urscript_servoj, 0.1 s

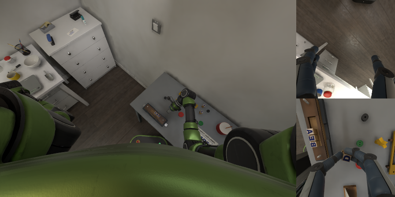R joints 2 -4 88 32 -108 38, 401 -153 115, 13 13 -98, 76 -65 1, 8, tips 0 -15 146, 12 5 145, -12 16 147. L joints 65 31 64 -38 -110 -74, 250 742 262, 0 0 -100, -100 0 0, 126, tips 0 75 145, 12 -74 147, -12 -74 147. Torso joints 828. Base. Camera 90 7 1029, 39 3 -92, 8 -100 0
servoj([0.0275, -0.0760, 1.5293, 0.5639, -1.8889, 0.6672]) # right
rq_move(238) # right
set_thumb([0.000, -0.015, 0.146]) # right
set_index([0.012, 0.005, 0.145]) # right
set_middle([-0.012, 0.016, 0.147]) # right
servoj([1.1381, 0.5487, 1.1236, -0.6716, -1.9241, -1.2965]) # left
rq_move(0) # left
set_thumb([0.000, 0.075, 0.145]) # left
set_index([0.012, -0.074, 0.147]) # left
set_middle([-0.012, -0.074, 0.147]) # left
set_torso([0.828])
set_base([0.000, 0.000, 0.0000])

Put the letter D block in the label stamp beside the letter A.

servoj([-0.1971, -0.0480, 1.5161, 0.5902, -1.8786, 0.6369]) # right
rq_move(255) # right
set_thumb([0.000, -0.010, 0.144]) # right
set_middle([-0.012, 0.008, 0.144]) # right
